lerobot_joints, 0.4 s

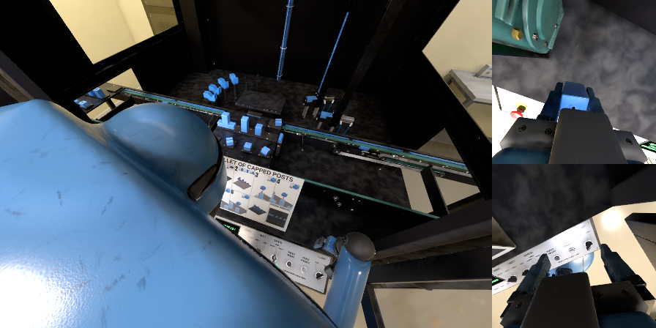R joints -25 0 115 -1 -110 10, 406 -67 113, 8 2 -100, 26 -97 0, 94. L joints 98 25 72 11 -89 -54, 45 755 73, 16 16 -97, 69 -73 0, 42. Torso joints 686. Base. Head 51 53. Camera 77 58 854, 38 47 -80, 77 -63 0
{"right_j1.pos": -24.9, "right_j2.pos": -0.3, "right_j3.pos": 114.8, "right_j4.pos": -0.8, "right_j5.pos": -109.7, "right_j6.pos": 9.6, "right_grip.pos": 100, "left_j1.pos": 98.1, "left_j2.pos": 25.3, "left_j3.pos": 71.9, "left_j4.pos": 10.7, "left_j5.pos": -89.2, "left_j6.pos": -54.3, "left_grip.pos": 44, "t1.pos": 686.3, "forward.pos": 0.0, "left.pos": 0.0, "turn_left.pos": 0.0, "pan.pos": 50.7, "tilt.pos": 52.9}

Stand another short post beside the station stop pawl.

{"right_j1.pos": -24.9, "right_j2.pos": -0.3, "right_j3.pos": 114.8, "right_j4.pos": -0.7, "right_j5.pos": -109.6, "right_j6.pos": 9.6, "right_grip.pos": 100, "left_j1.pos": 91.2, "left_j2.pos": 17.1, "left_j3.pos": 92.7, "left_j4.pos": 12.7, "left_j5.pos": -97.8, "left_j6.pos": -44.9, "left_grip.pos": 34, "t1.pos": 686.4, "forward.pos": 0.1, "left.pos": -0.1, "turn_left.pos": 0.0, "pan.pos": 50.6, "tilt.pos": 52.9}
